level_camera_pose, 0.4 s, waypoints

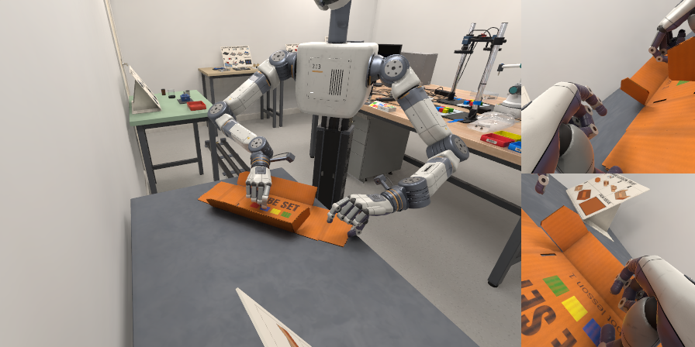R 4 500 700, -3 88 -48, -1 -48 -88, 23, tips 10 20 106, 17 72 107, 6 43 74, -10 40 66, -21 39 60. L 206 482 595, -63 76 -19, 73 66 19, 45, tips 7 -5 118, 15 -86 120, 6 -44 75, -10 -40 66, -21 -39 60. Camera 1367, -1 47 88, 100 1 0
R501625425497588452499452412023t500500500i500500500m500500500r500500500l500500500 L552620399437576481573566519045t500500500i500500500m500500500r500500500l500500500

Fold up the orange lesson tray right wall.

R501631425498586449497449414029t511492500 L548622400435574483572567520030t519495500i500499500m500499499r500501500
